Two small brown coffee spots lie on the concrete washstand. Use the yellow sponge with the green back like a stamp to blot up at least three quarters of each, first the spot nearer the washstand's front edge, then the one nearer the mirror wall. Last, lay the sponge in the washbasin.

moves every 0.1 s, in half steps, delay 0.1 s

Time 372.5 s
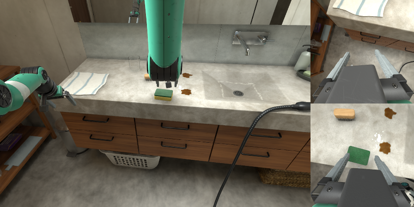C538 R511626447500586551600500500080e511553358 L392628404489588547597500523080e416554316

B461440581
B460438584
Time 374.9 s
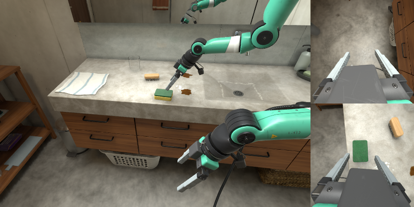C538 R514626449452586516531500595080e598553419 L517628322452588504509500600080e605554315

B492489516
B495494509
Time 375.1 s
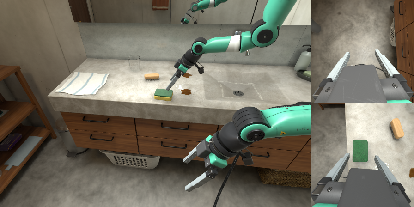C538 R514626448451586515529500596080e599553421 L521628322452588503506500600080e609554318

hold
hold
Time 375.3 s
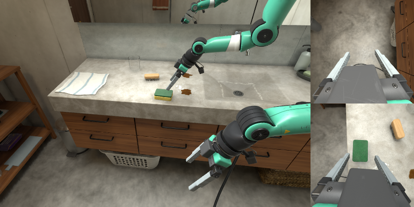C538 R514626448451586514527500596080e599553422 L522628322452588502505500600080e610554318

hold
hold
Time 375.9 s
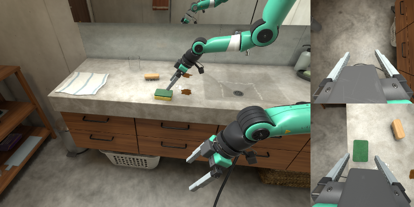C538 R513627448451586514527500596080e597553423 L522628322452588502505500600080e610554318

R455542502500492500500
R463544504500492500500
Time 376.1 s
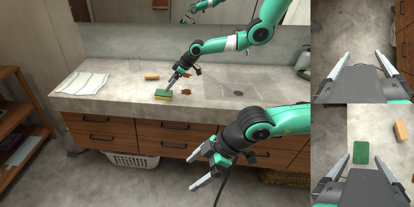C538 R510631449451586513525500597080e591551424 L522628322452588502505500600080e610554318

R472548505
R479550504
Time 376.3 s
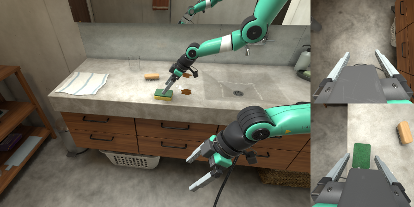C538 R506634449450586511522500597080e586550426 L522628322452588502505500600080e610554318

R485550504
R490534502
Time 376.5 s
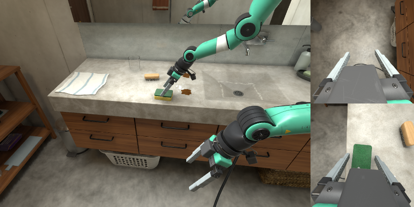C538 R505639449450586511522500598080e580547428 L522628322452588502505500600080e610554318

hold
hold
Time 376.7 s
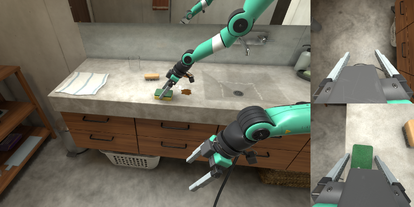C538 R504641449450586511522500598080e575544430 L522628322452588502505500600080e610554318

R502502501500500500467
hold
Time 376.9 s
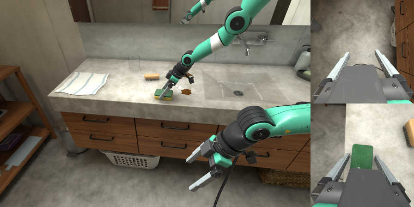C538 R504642449450586511522500598080e575544430 L522628322452588502505500600080e610554318

hold
hold
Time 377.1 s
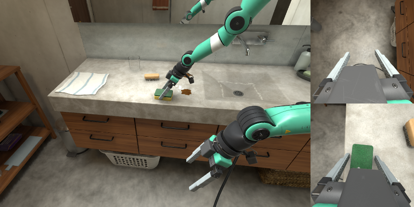C538 R504642450450586511522500598070e575544430 L522628322452588502505500600080e610554318

hold
R501502498501500498496
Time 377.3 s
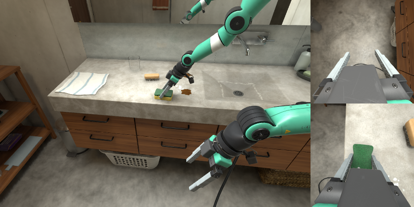C538 R504642450450586511522500598049e575544430 L522628322452588502505500600080e610554318

hold
hold
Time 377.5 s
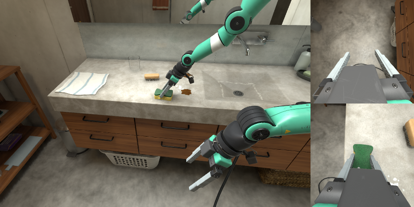C538 R504642450450586511522500598047e574544430 L522628322452588502505500600080e610554318

R500500500
R498490499
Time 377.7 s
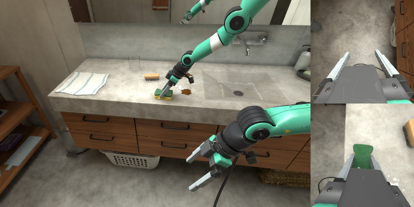C538 R504642450450586511522499598047e574544430 L522628322452588502505500600080e610554318

R498478499
R498464499500500500503
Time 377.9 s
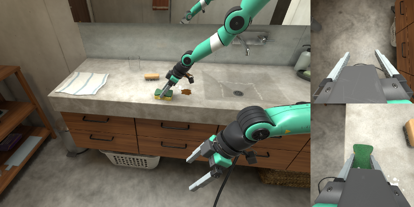C538 R504641450451586511522500598047e576545429 L522628322452588502505500600080e610554318

R500458500
R500468500499500502496
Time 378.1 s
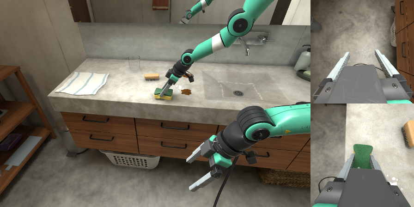C538 R504638449451586511522499598051e581547428 L522628322452588502505500600080e610554318

R502482501
R500494500500500500494
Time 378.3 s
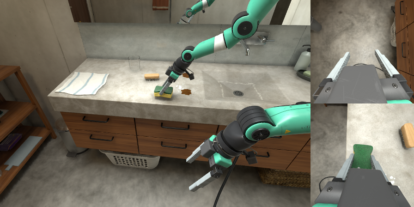C538 R504636449451586511522500598048e583548427 L522628322452588502505500600080e610554318

R500498500500500500500
hold
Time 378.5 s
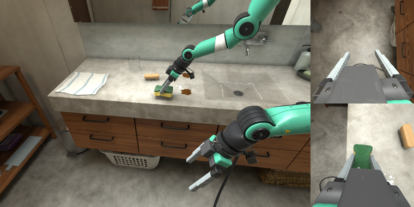C538 R504635449450586511522500598046e583548427 L522628322452588502505500600080e610554318

hold
hold
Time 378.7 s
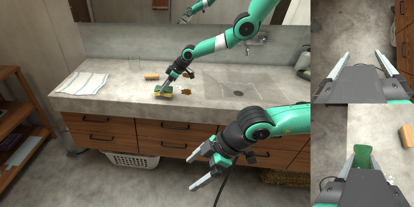C538 R504635449450586511522500598046e583548427 L522628322452588502505500600080e610554318

hold
R530500511500504500504
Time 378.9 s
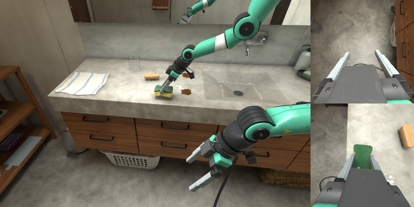C538 R504635449450586511522500598046e583548427 L522628322452588502505500600080e610554318

R565502522500508500500
R599502532500510500500
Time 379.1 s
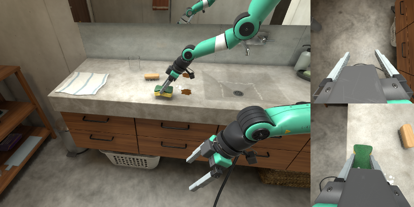C538 R506635450451586512523500597048e587550426 L522628322452588502505500600080e610554318

R617502538500512500495
R624504541500512500500
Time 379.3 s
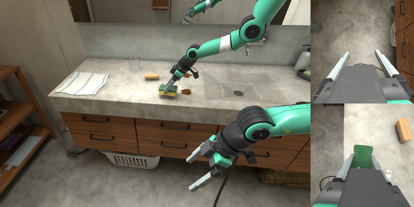C538 R514635453451586513525500597051e596552424 L522628322452588502505500600080e610554318

R626510542500512500500
R610522537500512500500
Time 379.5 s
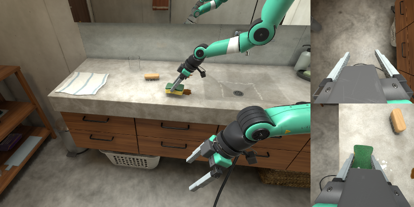C538 R524635456451586514529500596047e604554422 L522628322452588502505500600080e610554318

R583532530
R549538517
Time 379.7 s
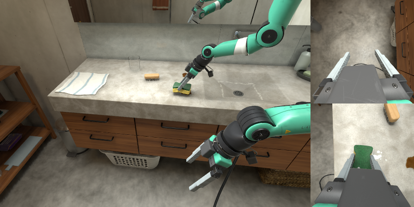C538 R533637459452586516531500595047e608554420 L523628322452588502505500600080e610554318

R523538508
R508528501500502500503
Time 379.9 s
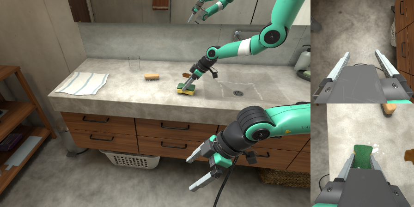C538 R537640461452586516533500595047e608554420 L522628322452588502505500600080e610554318

hold
R503508499
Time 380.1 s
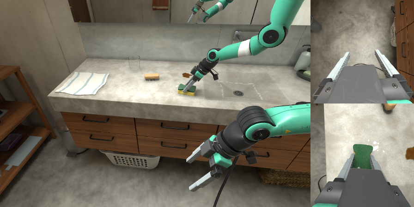C538 R537642461452586517533500594047e607554421 L522628322452588502505500600080e610554318

R503504499501500498500
R501504498501500498503
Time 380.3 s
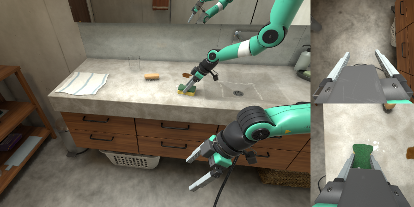C538 R537643461451586517533500594047e607554421 L522628322452588502505500600080e610554318

R501504498501500498503
R501504498501500498503
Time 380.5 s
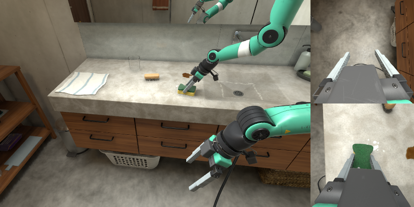C538 R537643461452586517533500594047e607554421 L522628322452588502505500600080e610554318

R501504498500500500496
hold
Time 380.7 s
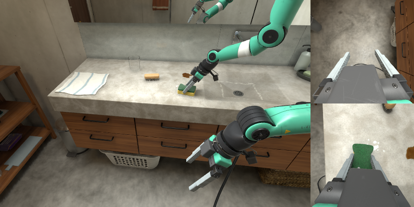C538 R537643461452586517533500594048e607554421 L522628322452588502505500600080e610554318

hold
hold
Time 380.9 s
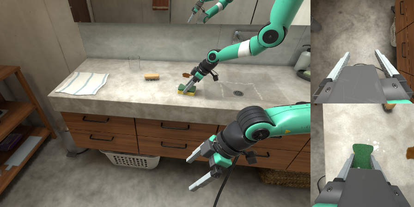C538 R537643461451586517533500594048e608554421 L522628322452588502505500600080e610554318

R503490499
R503478503499502497500
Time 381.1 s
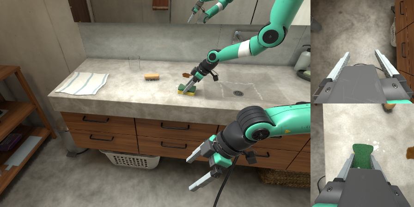C538 R537643461451586517533500594048e608554420 L522628322452588502505500600080e610554318

R508462532499512497500
R511454566500524500500
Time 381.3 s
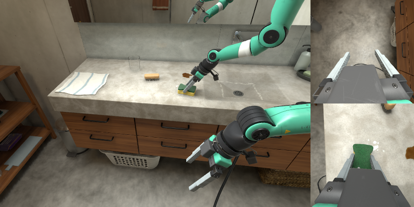C538 R538641461452586517534500594048e609554420 L522628322452588502505500600080e610554318

R513462601500536500500
R514476622500544500500
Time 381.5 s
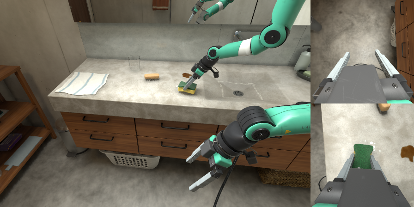C538 R539637466453586520540500592048e608554420 L522628322452588502505500600080e610554318

R518492634500548500500
R523498639500550500500
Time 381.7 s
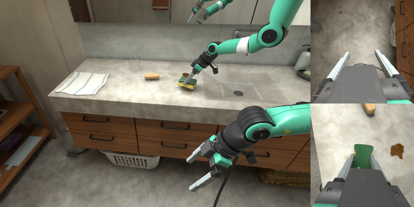C538 R540635476456586526551500586048e605554424 L522628322452588502505500600080e610554318

R525500638501552498500
R522500634501552498500
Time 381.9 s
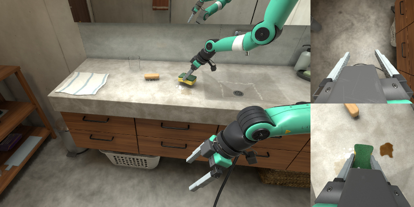C538 R542635487460586531562501578048e601553430 L522628322452588502505500600080e610554318

R519502622501546498500
R514506604503540499500
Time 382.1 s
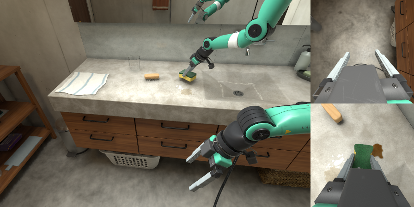C538 R543635498465586536573501568048e597551436 L522628322452588502505500600080e610554318

R509504569
hold
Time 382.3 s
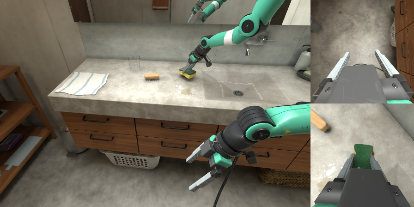C538 R545636507469586540580500560048e593548442 L522628322452588502505500600080e610554318

R502502510500504500500
hold
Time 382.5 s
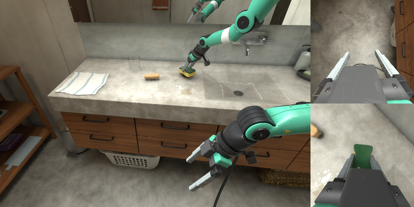C538 R545636509471586542582500558048e593548443 L522628322452588502505500600080e610554318

R500500500500502500500
hold
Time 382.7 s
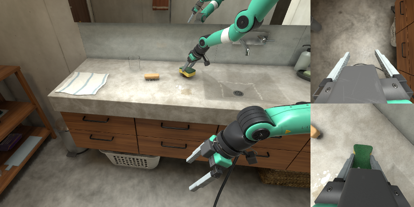C538 R545636509471586542582500557048e592547443 L522628322452588502505500600080e610554318

hold
hold
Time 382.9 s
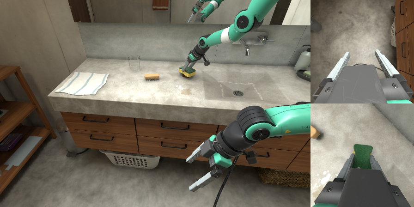C538 R545636509471586542582500557048e592548443 L522628322452588502505500600080e610554318

hold
R500506500e499504502 L500504500
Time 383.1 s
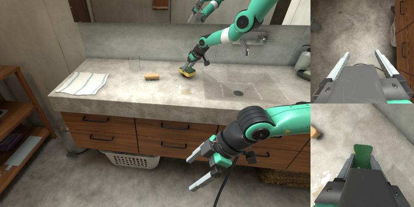C538 R545636509471586542582500557048e592548443 L522628322452588502505500600080e610554318

R500518500e499516502 L500518500e500518500
R500534500e499532502 L500534500e500534500
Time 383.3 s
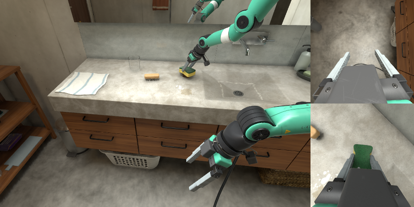C538 R545637509471586542582500557048e592548443 L522628322452588502505500600080e610555318

R500542500e500544500 L500542500e500544500
R500538500e500540500 L500536500e500540500
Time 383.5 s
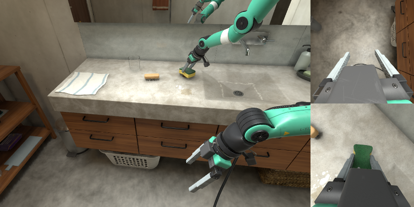C538 R545639509471586542582500557048e592551443 L522631322452588502505500600080e609558318

Re500524500 L500522500
hold
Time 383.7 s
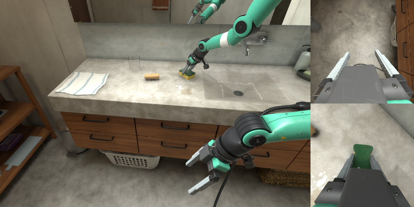C538 R545642510471586542582500557048e592554443 L522634322452588502505500600080e610561318

hold
hold
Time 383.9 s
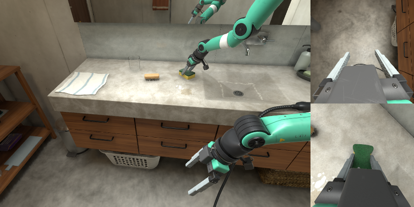C538 R545643510471586542582500557048e593554443 L522635322452588502505500600080e610561318

hold
hold
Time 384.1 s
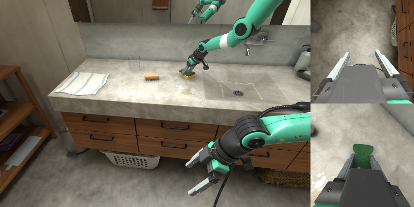C538 R545643510471586542582500557048e592554443 L522635322452588502505500600080e610561318

R501502498
R501492498498500499500
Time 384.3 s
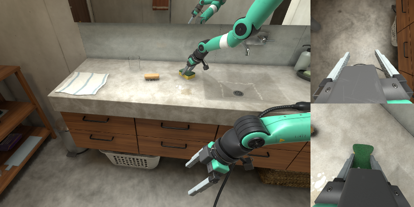C538 R545643510471586542582500557048e592554443 L522635322452588502505500600080e609561318

R506478496
R535462485498510499500
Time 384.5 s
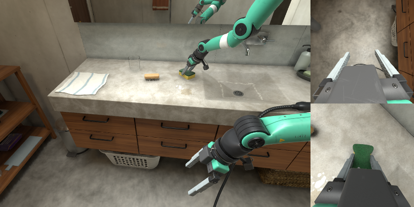C538 R545642509471586542582500557048e593555442 L522635322452588502505500600080e609561318

R568452473498522499500
R603462458500536500500
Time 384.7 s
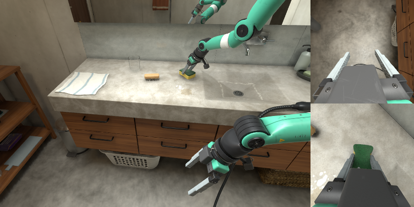C538 R547639508472586542583500555048e597557437 L522635322452588502505500600080e609561318

R623478447500546500500
R637494442500550500500
